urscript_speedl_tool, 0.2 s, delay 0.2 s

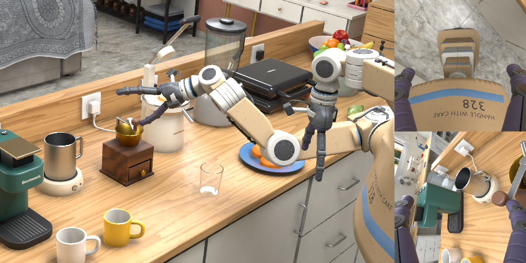R -106 741 1659, -89 44 7, 42 78 46, 126, tips 0 -74 146, 0 75 146. L 338 700 1360, 0 100 0, -6 0 100, 126, tips 0 75 146, 0 -74 147. Camera 1009, 4 43 90, 100 -10 0

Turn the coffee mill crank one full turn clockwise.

speedl(in_tool([0.024, -0.043, 0.117, 0.41, 0.24, -0.03]), a=5) # right
rq_move(0) # right
set_thumb([0.000, 0.000, 0.000]) # right
set_index([0.000, 0.000, 0.000]) # right
speedl(in_tool([0.000, 0.000, 0.000, 0.00, 0.00, 0.00]), a=5) # left
rq_move(0) # left
set_thumb([0.000, 0.000, 0.000]) # left
set_index([0.000, 0.000, 0.000]) # left
